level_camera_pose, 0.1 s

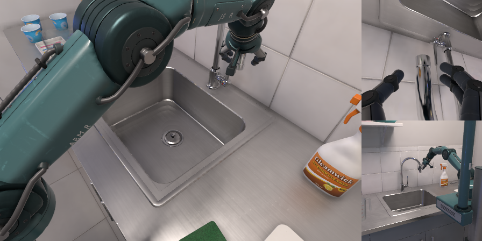R 162 310 521, 23 81 54, -92 0 39, 50, tips 0 -32 122, 10 31 123, -10 32 123. Camera 1460, 1 72 69, 100 -1 0
R541578380523581554408500539050t500500500i500500500m500500500

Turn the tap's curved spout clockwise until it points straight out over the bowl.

R541577382523581554408500540050
